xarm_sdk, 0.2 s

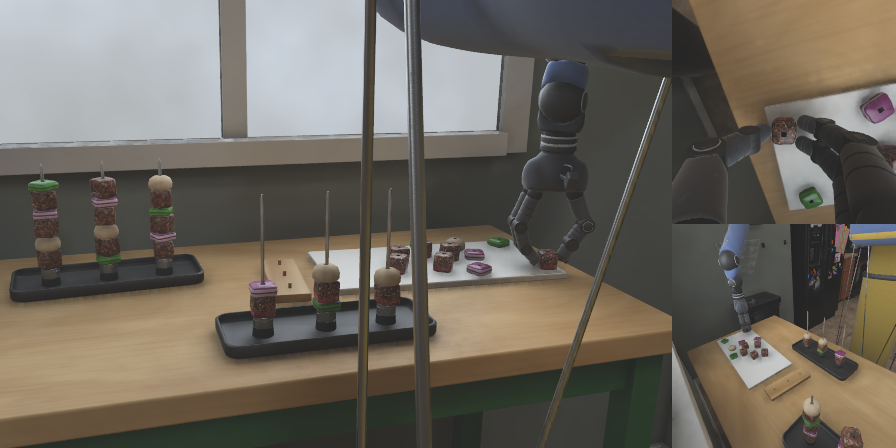R 729 -481 43, 0 0 -100, 39 92 0, 32, tips 0 -28 176, 15 27 178, -15 27 178. Camera -246 346 414, 89 -38 -26, -39 -92 2
arm.set_servo_cartesian([729.0, -481.5, 43.4, 179.9, 0.1, 157.1])
arm.set_gripper_position(180)
arm.move_thumb(0.0, -28.1, 176.5)
arm.move_index(15.2, 26.6, 178.5)
arm.move_middle(-15.2, 26.6, 178.5)

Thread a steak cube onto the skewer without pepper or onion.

arm.set_servo_cartesian([729.6, -481.0, 42.1, 179.9, 0.1, 157.1])
arm.set_gripper_position(69)
arm.move_thumb(0.0, -23.2, 176.1)
arm.move_index(15.2, 20.9, 177.6)
arm.move_middle(-15.2, 21.1, 177.6)
